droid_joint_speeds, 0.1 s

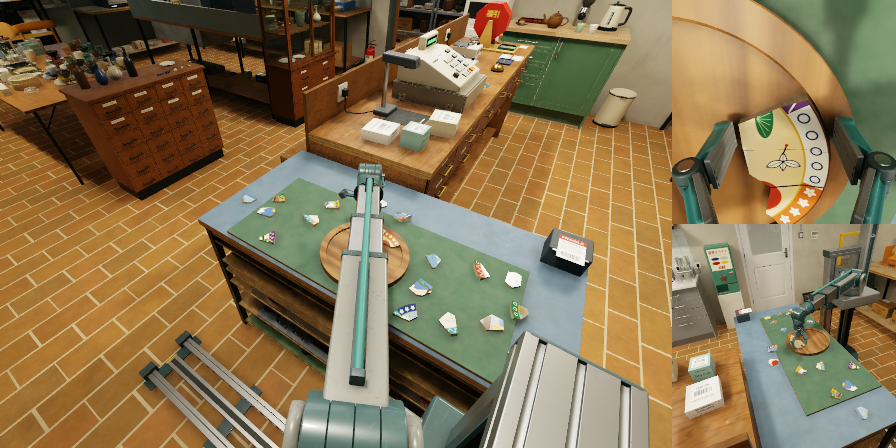R joints 61 88 113 117 0 -88 -67, 387 -602 844, 0 0 -100, 10 -99 0, 79. Torso joints 605. Base. Camera 4 103 1601, 43 -60 -68, -81 -59 0

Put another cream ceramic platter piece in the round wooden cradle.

[-0.03, 0.13, -0.002, -0.002, 0.00, -0.13, 0.03, 0.18, 0.000, 0.000, 0.000, 0.00]
